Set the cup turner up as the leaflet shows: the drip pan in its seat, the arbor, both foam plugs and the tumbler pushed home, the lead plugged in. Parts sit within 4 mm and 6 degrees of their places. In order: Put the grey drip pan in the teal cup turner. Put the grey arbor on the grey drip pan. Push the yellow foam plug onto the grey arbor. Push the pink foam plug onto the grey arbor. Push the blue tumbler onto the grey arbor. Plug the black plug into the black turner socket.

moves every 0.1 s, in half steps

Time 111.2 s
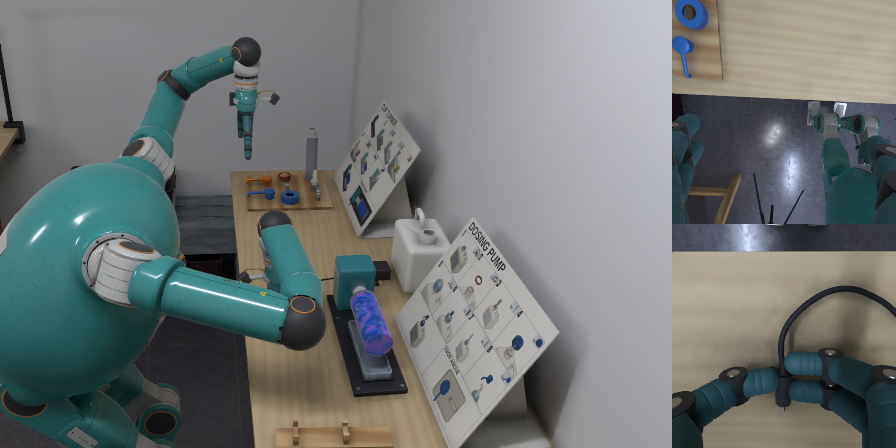C528 R482731575507600502477499597003t500488628i512508630m488510630e495682501 L451667674500600500517500402126t500575645i512426647m488426647e397644712

R528478527500502500500m500486492
R544476541t500515491i500488493
R554474550499502498500
R559474552499504498500
R560476547500504500500
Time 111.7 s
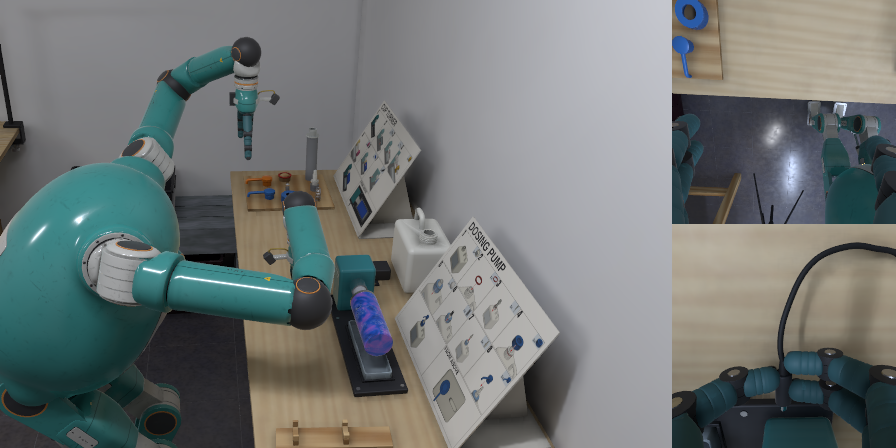C528 R495725587507600501480500598003t500489629i512508630m488510631e497678511 L451667674500600500517500402126t500575645i512426647m488426647e397644712

R552484535500504500500
R542490520
R524496509
R508498503502502499500
hold
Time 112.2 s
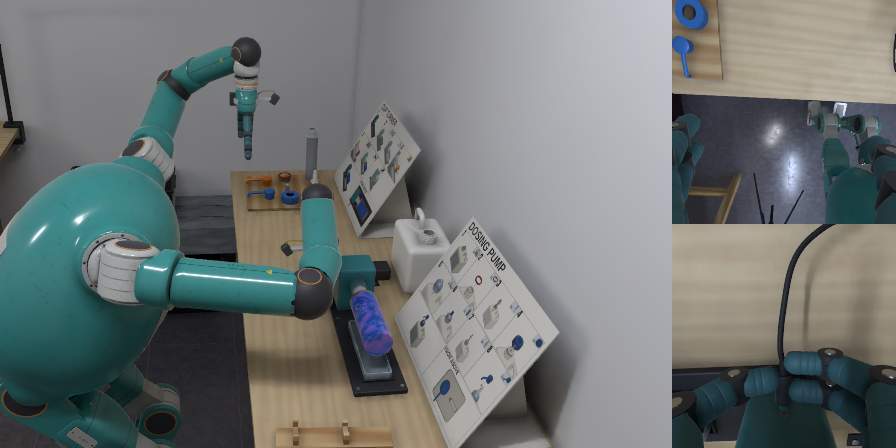C528 R503723591507600501482500598003t500489629i512508630m488510631e497676516 L451667674500600500517500402126t500575645i512426647m488426647e397644712

hold
hold
R504502500500494500500
R512504501500488500500
R514504502
R514502502
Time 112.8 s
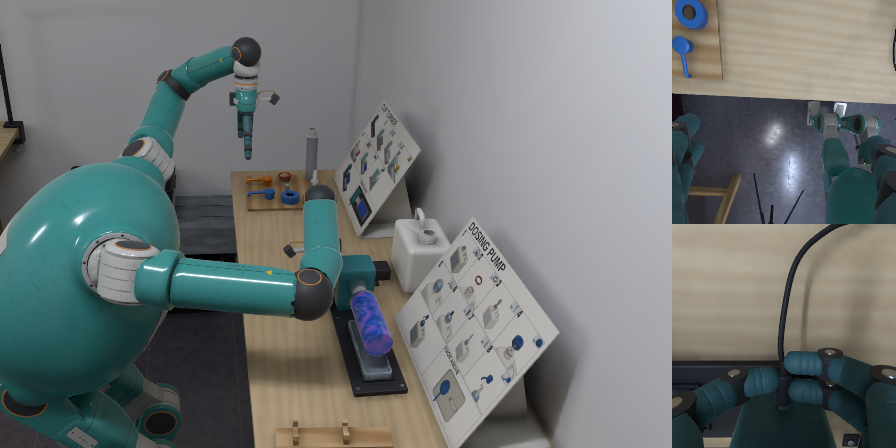C528 R504723591506600502477500597003t500489629i512508630m488510631e497676516 L451667674500600500517500402126t500575645i512426647m488426647e397644712

hold
R507500501500500500500
hold
hold
R515500504500498504500
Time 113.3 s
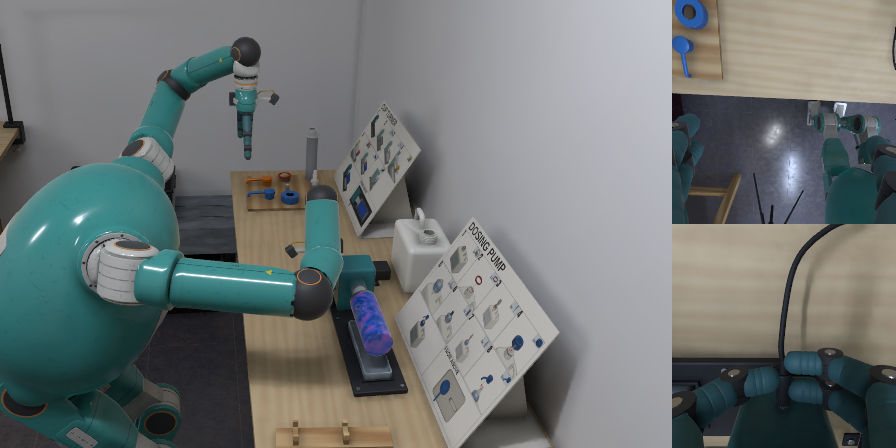C528 R505723591506600502477500597003t500489629i512508630m488510631e497676516 L450667674500600500517500402126t500575645i512426647m488426647e397644712

R524498504500498509500
R522498505499500507500e499492507
hold
R504500500
R497502499
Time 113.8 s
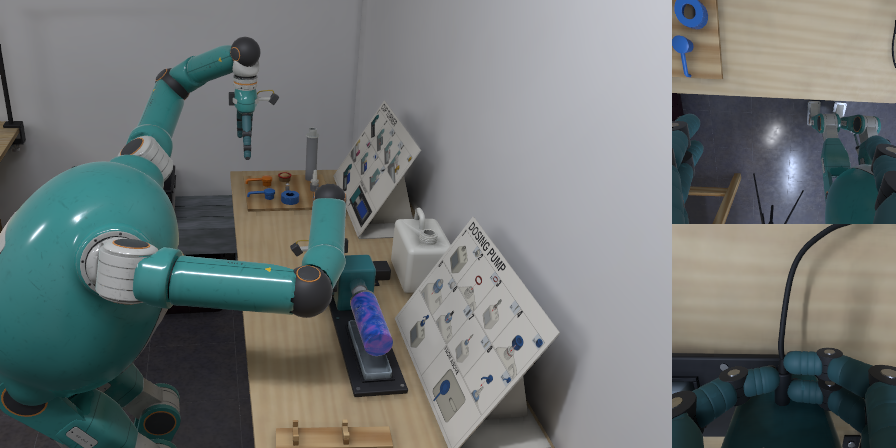C528 R506723591502600501476499597003t500488629i512508630m488509630e497676517 L450667674500600500517500401126t500575645i512426647m488426647e397644712

R497502499
hold
hold
R497502499t500513491i500490494m500488493
R496502500t500503496i500501498m500499497
